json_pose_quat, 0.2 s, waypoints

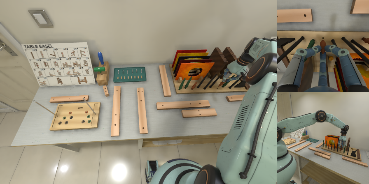R 573 -347 120, 0 0 -100, 41 91 0, 7, tips 0 -13 147, 11 7 147, -7 4 146. Base. Camera 40 213 742, 54 3 -84, 5 -100 0
{"arm": {"position": [0.573, -0.347, 0.120], "rotation": [0.000, -0.211, -0.978, -0.001], "gripper": 0.007, "thumb": [0.000, -0.013, 0.147], "index": [0.011, 0.007, 0.147], "middle": [-0.007, 0.004, 0.146]}, "base": [0.000, 0.000, 0.000]}

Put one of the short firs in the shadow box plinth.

{"arm": {"position": [0.573, -0.347, 0.124], "gripper": 0.000, "thumb": [0.001, 0.003, 0.138], "index": [-0.007, -0.008, 0.134], "middle": [0.007, -0.004, 0.136]}}
